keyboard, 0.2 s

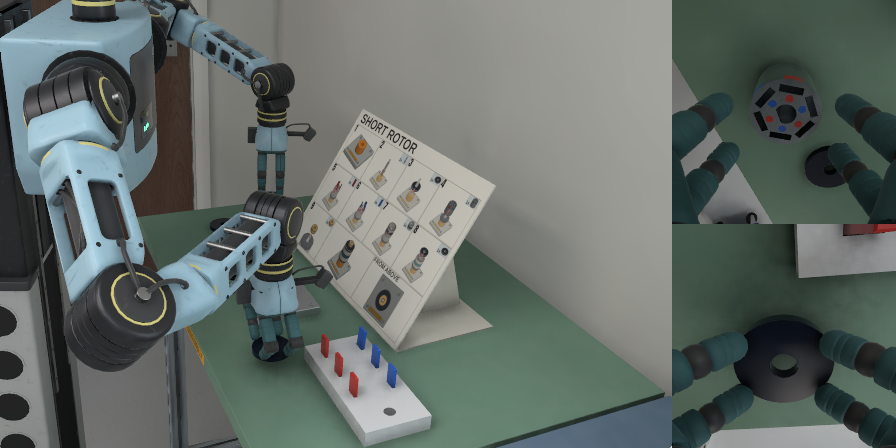R -63 656 948, 1 100 0, 35 0 -94, 37, tips 19 -27 112, 19 27 112, -19 26 112, -19 -27 112. L -107 599 1474, 0 100 0, 8 0 -100, 62, tips 19 39 131, 19 -39 131, -19 -39 131, -19 39 131. Base. Camera 677, 2 42 91, 100 -5 0

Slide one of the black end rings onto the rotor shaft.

R> r9 x15
